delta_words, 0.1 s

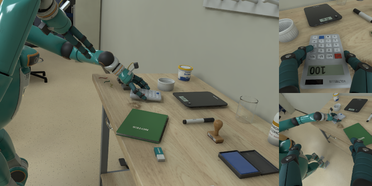R -195 154 784, 21 63 74, 84 27 -47, 126, tips 0 -75 146, 12 74 147, -12 74 147. L 64 425 1113, 80 60 -3, -10 8 -99, 86, tips 0 56 146, 12 -39 147, -12 -56 147. Camera 454, 3 36 93, 100 -9 0

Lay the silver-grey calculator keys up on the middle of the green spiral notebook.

R right 0 L left 1 up 31 near 19 cw 4 close 15t500489501i500500500m500517500
